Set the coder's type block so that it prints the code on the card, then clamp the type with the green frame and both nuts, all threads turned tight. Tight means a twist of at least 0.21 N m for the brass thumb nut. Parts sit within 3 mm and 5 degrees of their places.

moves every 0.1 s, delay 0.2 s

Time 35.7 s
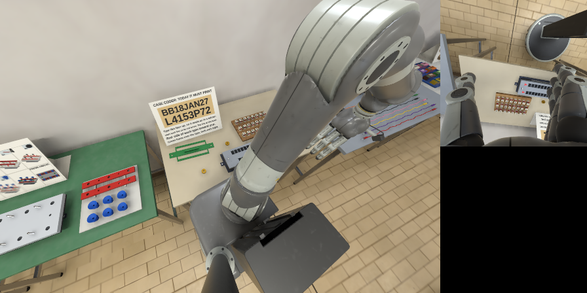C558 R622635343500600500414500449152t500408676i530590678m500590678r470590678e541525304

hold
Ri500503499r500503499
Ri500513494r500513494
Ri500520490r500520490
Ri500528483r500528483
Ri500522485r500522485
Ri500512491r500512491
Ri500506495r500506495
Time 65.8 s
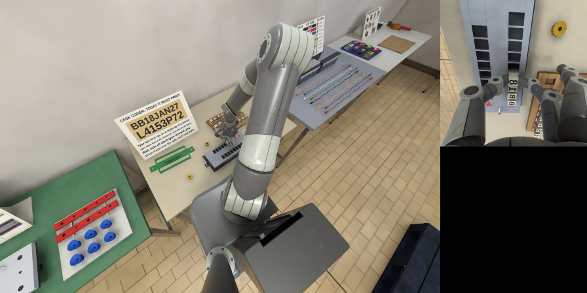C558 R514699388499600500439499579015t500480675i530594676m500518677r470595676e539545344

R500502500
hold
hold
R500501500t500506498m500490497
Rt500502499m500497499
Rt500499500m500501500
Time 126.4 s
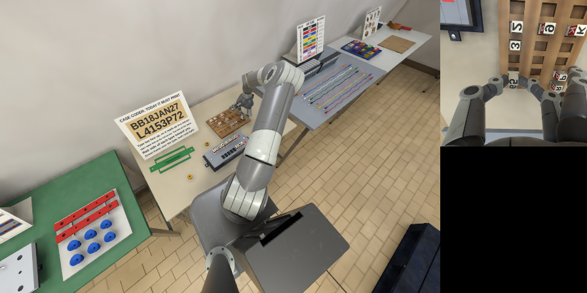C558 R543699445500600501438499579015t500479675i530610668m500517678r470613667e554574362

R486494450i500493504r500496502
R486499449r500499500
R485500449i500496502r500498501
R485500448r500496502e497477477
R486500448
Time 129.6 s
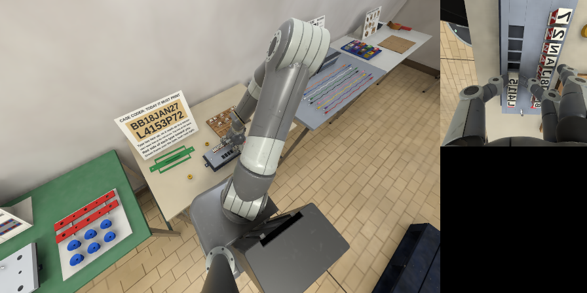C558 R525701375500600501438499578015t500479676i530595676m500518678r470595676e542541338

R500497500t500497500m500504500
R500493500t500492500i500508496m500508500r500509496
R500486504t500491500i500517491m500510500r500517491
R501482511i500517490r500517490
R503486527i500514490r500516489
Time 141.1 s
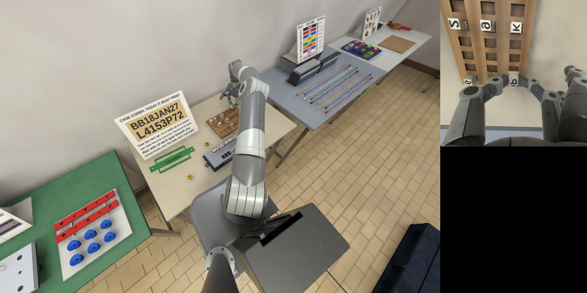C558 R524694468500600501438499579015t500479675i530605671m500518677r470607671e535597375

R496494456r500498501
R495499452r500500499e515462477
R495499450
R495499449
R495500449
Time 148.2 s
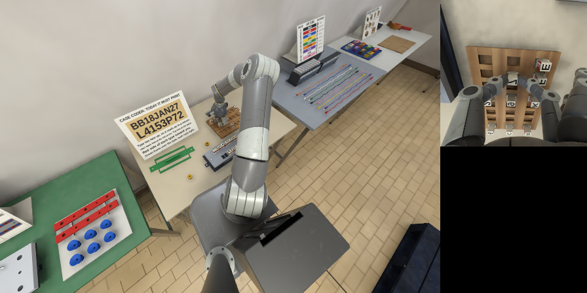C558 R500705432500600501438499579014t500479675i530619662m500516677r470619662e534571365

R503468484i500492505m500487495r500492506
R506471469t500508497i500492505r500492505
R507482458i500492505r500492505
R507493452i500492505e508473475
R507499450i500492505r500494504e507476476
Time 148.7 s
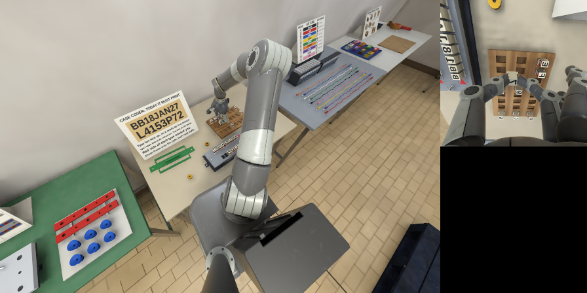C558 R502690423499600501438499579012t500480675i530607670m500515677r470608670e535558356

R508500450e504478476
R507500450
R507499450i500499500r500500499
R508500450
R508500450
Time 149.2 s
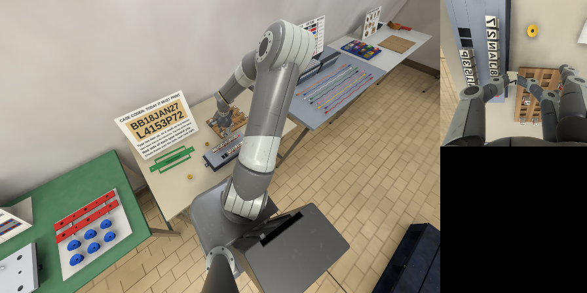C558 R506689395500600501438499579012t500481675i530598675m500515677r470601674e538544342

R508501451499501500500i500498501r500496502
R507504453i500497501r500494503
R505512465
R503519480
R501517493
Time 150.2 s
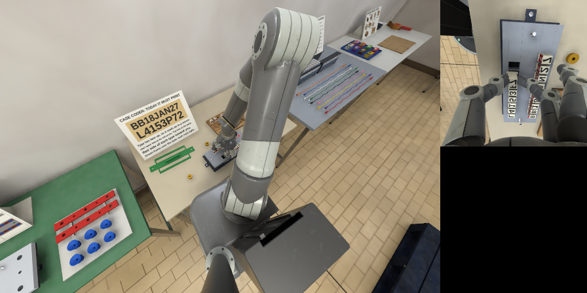C558 R511696364499600501439499579012t500481675i530595676m500515677r470596676e533536333

R499501501500499500500
R499502502501498501500
R499502502
R500502501
R499503500
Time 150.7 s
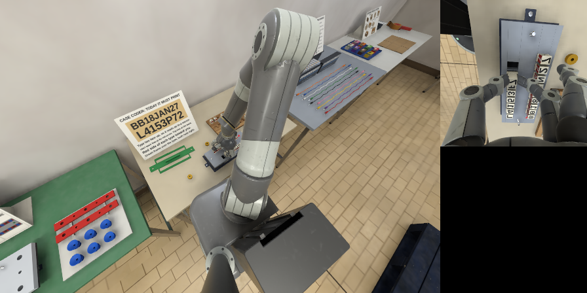C558 R511697365499600501438498578012t500481675i530595676m500515677r470596676e533536333

R499505500
R500505500
R501504500
R500504500
R500504500
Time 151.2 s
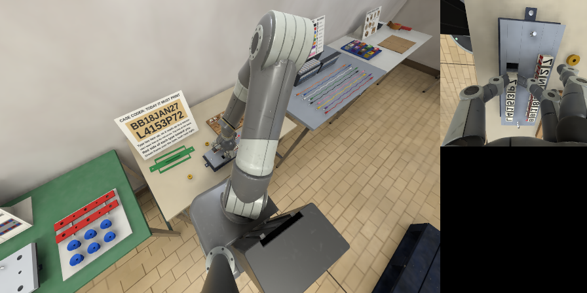C558 R511699365499600501438498578012t500481675i530595676m500515677r470596676e532537335

R500503500
hold
hold
hold
R500501500t500504499m500494498
Rt500501500m500499500
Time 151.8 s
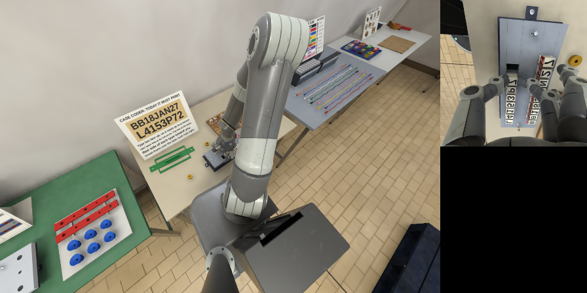C558 R511701365499600501438498578012t500481675i530595676m500515677r470596676e531538337

Rt500498500m500501500
R500499500t500497500m500503500
R500497500t500496500m500504500
R500493501t500492500i500509496m500510500r500508496
R501485505t500489500i500519490m500512500r500517490
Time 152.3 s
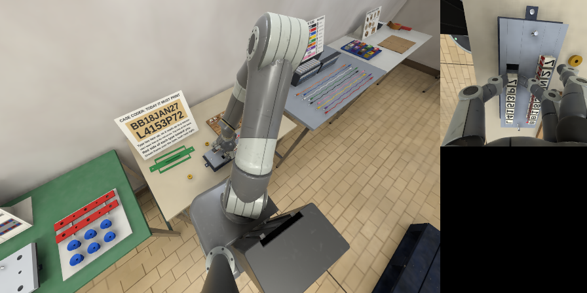C558 R511701365499600501438498578017t500478675i530595676m500518678r470596676e531538337

R503481512i500522486r500519489
R506485529t500495500i500518487r500516489e520501498
R509493544i500511491r500513490e521511511
R511498551i500508494r500509492e518516518
R510500551r500506495e515518520
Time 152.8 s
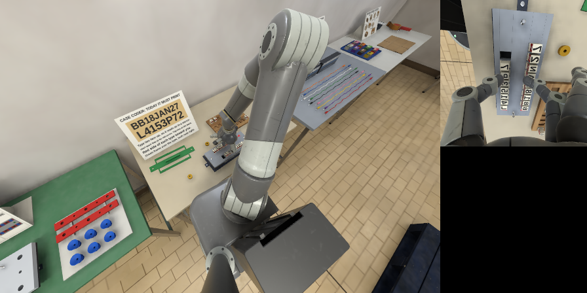C558 R513693375499600502437498578039t500467676i530618662m500530678r470616664e537537333

R510500551i500503498r500503497e512520521
R510500551500501499500e509521521
R510500551r500501499
R510501551
R510503550
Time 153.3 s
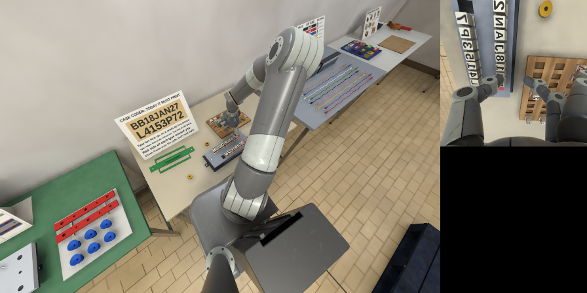C558 R518693403499600500438499579040t500467676i530624658m500530678r470624657e545547344

R510507548
R508513537501501500500
R505517525i500502498
R502514512
R500509504
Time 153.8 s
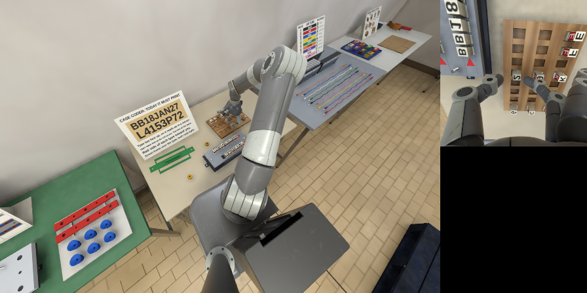C558 R523697426499600500439500579040t500467676i530623658m500530678r470625657e547562356

R500504500
hold
hold
hold
R500507500t500508500i500502498m500493500
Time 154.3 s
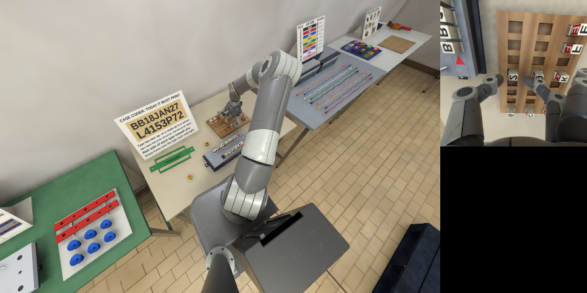C558 R523701430499600501439499579040t500467676i530623659m500530678r470625657e547566360

R500513500500499500500t500511500m500489500
R500513500t500511500m500489500
R500509500t500511500m500489500
R500505500t500503499i500502498m500496499r500499501
Rt500505498i500499501m500492497r500496504
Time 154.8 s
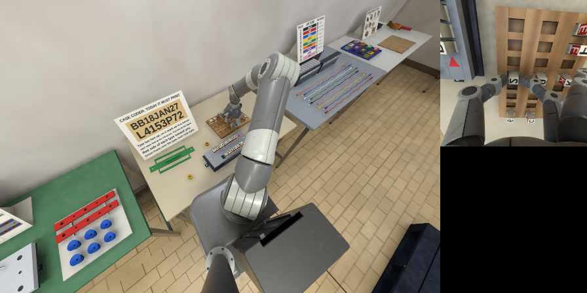C558 R523706430499600501438499579020t500477676i530622659m500520678r470625657e547569361

Rt500508496i500495504m500487494r500493506
R499499500t500508497i500492506r500492506
R499494499t500508497i500491507m500487495r500492506
R500487500i500492506r500492506
R500477500i500492505r500492505
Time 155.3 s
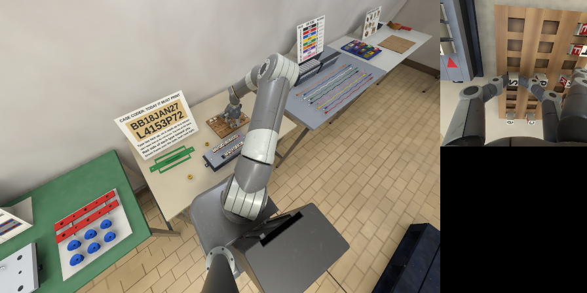C558 R523707430499600501438499579015t500480675i530617664m500518677r470618662e547569362

R499469497i500495503r500492505e502482487
R496468483i500496502r500492505e502474481
R493472467i500494503r500492505e499468475
R489483457r500492505e496469475
R488493451i500494503r500491504e495474477
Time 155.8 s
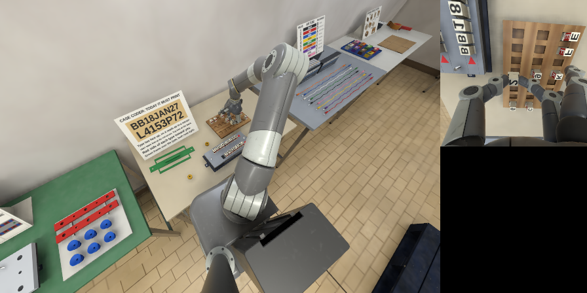C558 R522692425499600501438498578015t500480675i530606671m500518677r470605671e547560355

R487499450i500494503r500493503e493477478
R487500450e491479479
R487500449i500495502e491480479
R488500449499501500500
R488500450
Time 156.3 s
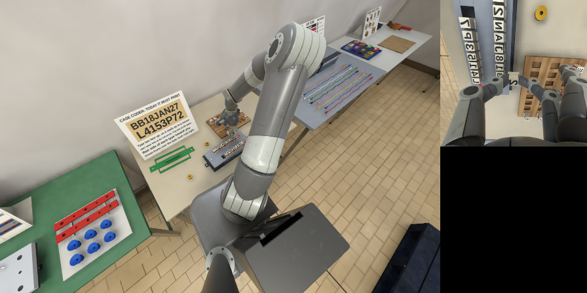C558 R516689400499600502438498578015t500480675i530598675m500518677r470595676e543544341

R487500450
R487501450
R488503452
R492512465
R495519480
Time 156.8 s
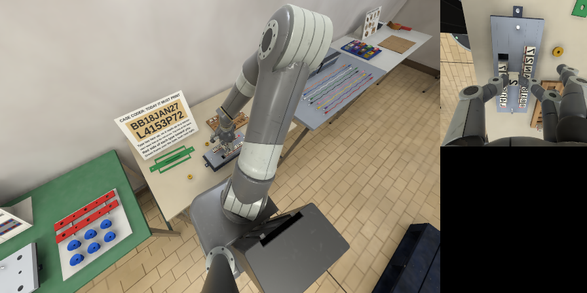C558 R509689369500600502439499579015t500480675i530594676m500518677r470595676e536534329

R498517492
R500510498
R500504499
hold
hold
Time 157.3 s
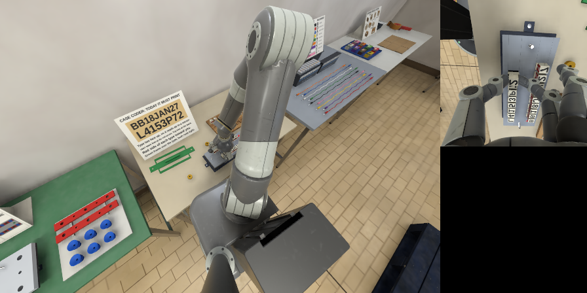C558 R507697361499600501439499579015t500480675i530594676m500518677r470595676e530535332

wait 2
R499502500500499500500
R499504500
R499504500
R500504500
R501505500
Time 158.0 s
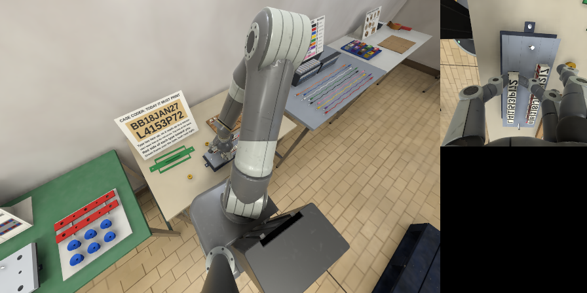C558 R507697361499600501438499578015t500480675i530594676m500518677r470595676e529536333

R500506500
R499505500
R500503500
hold
hold
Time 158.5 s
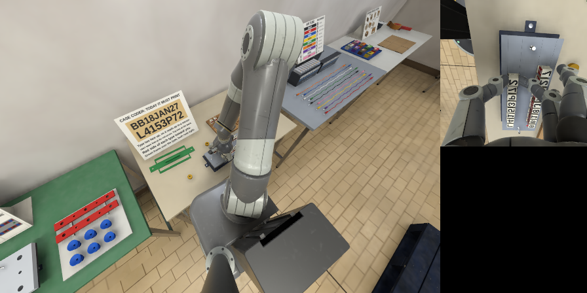C558 R507700361499600500438499579015t500480675i530594676m500518677r470595676e527537336

R500500500
hold
Rt500506498m500491497
R500501500t500502499m500497499
Rt500499500m500501500
Rt500498500m500502500
Rt500497500m500503500
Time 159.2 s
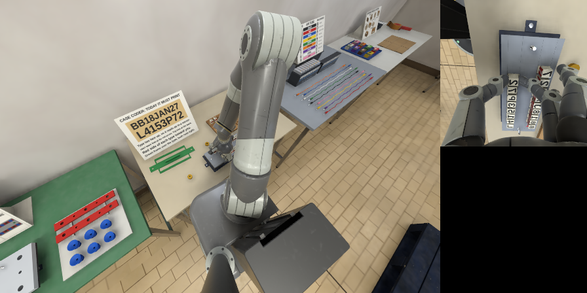C558 R507701361499600501438499579015t500480675i530594676m500518677r470595676e527538336

R500498500t500496500m500504500
R500495500t500491500i500514492m500509500r500514493
R500489500i500520489r500517491
R500483500t500493501i500520488m500506501r500517490
R500481500i500517488r500516489
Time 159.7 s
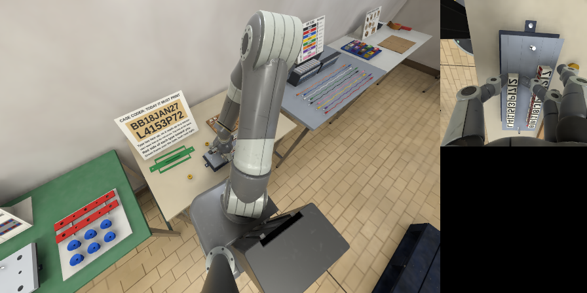C558 R507700361499600501438499579026t500474675i530597675m500524677r470598675e527537335

R500483499i500511491m500502500r500513490
R500490500t500499500i500508494m500501500
R500497500r500505496
Ri500502499
hold
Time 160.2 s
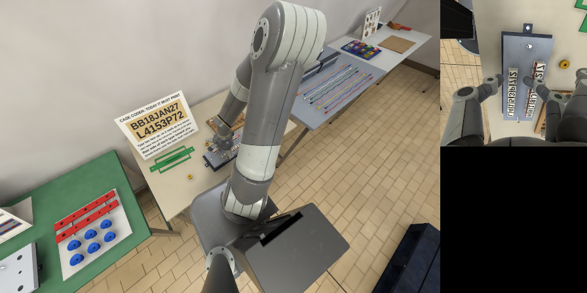C558 R507691361499600501438499579039t500468676i530623658m500530678r470622659e531532327

R498500500500499500500t500496500m500504500
R488500501500493500500t500487500i500501499m500513500e499502505
R475500501500487500500t500480500i500502498m500520500e495504508
R462500501500483500500t500474500m500525500
R452500502500480500500t500472500m500527500
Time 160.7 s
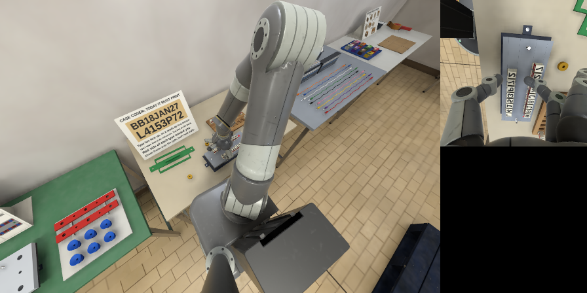C558 R505691361499600501436499577043t500466676i530623659m500532678r470625657e531533328

R449500501500478500500t500474500m500527500
R449500501500477500500t500482500
R450500502500476500500t500486499
R450500502500475500500
R450500502500475501500
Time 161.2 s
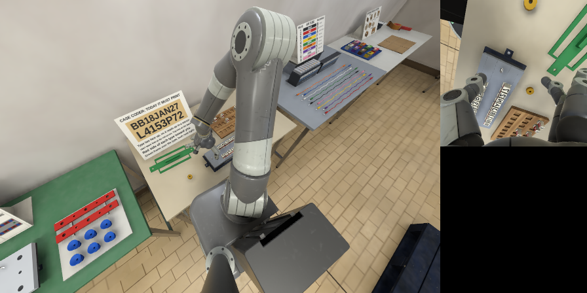C558 R479691361500600500410500545121t500429677i530623659m500573679r470625657e521537335

R450500502500475501500t500499500
R450500501500475500500e481518518
R449501501500475500500e479519518
R450503502500477501500e476520517
R451507502501478501500e473523516
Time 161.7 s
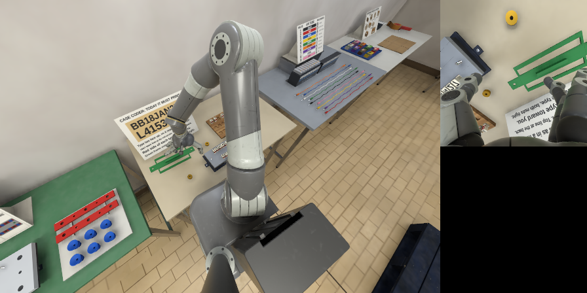C558 R451691362500600500400500497130t500422676i530623659m500575678r470625657e510545345

R456516501501479500500
R463524501500482500500
R477527501500485501500
R491525501501489501500
R498516500501494501500
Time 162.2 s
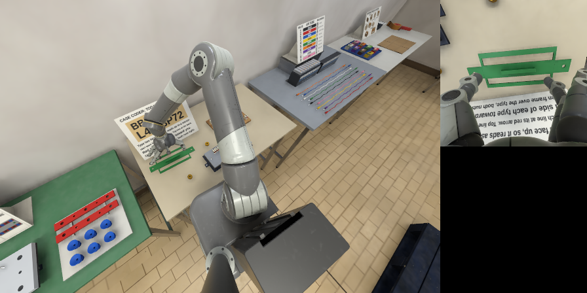C558 R425698363501600499410501456130t500422676i530623659m500575678r470625657e495560354

R500508499
R501503500
hold
hold
hold
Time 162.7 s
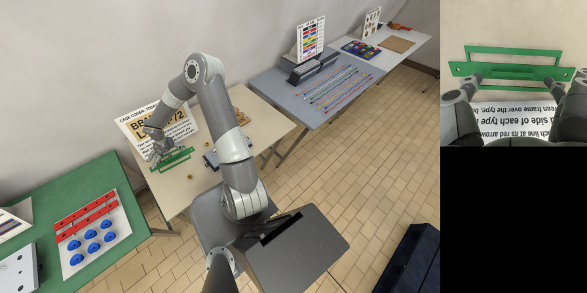C558 R423707363500600500416500446130t500422676i530623659m500575678r470625657e490566357

R501508499t500505500i500502498m500497500
R502515498t500513500m500489500
R501513499t500512500
R501507500m500489500
Rt500505500m500489500
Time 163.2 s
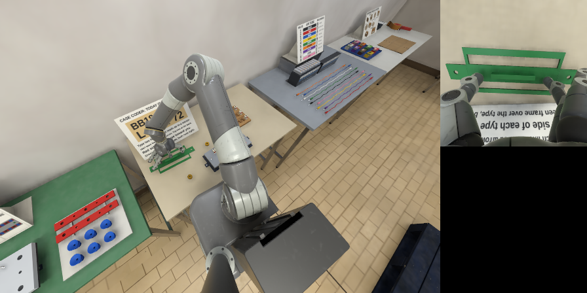C558 R423710362500600500416500446122t500426676i530622659m500572678r470625657e489567357

R501501500t500504500m500489500
Rt500506500m500490500
Rt500508500m500495500
Rt500509500m500501500
Rt500502500i500501499m500490500r500498501
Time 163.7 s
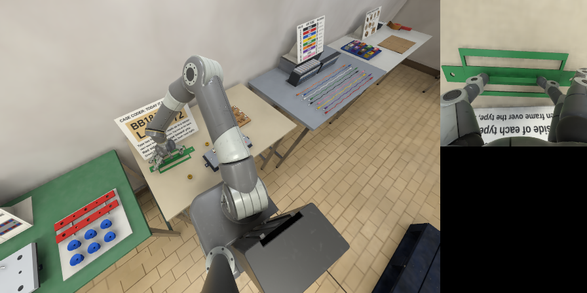C558 R423712362500600500416500446099t500436676i530622659m500558678r470625657e489568358

Rt500507500i500498502m500479499r500495505
Rt500511500i500494505m500470497r500493506
Rt500513500i500492506m500473497r500492506
Rt500517500i500492506m500472497r500492506
Rt500518499i500503497r500507494
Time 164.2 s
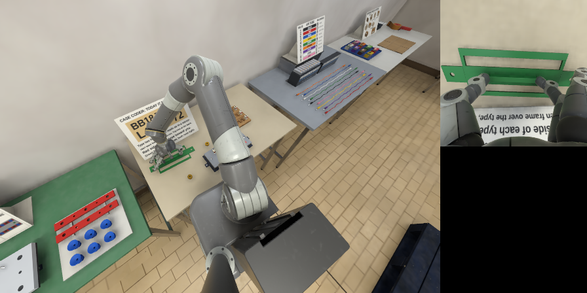C558 R423712362500600500416500446095t500438676i530619662m500556678r470621661e489568358

Ri500504497r500508493
Ri500504497r500508493
Ri500504497r500505495
Rm500476498r500502498
hold
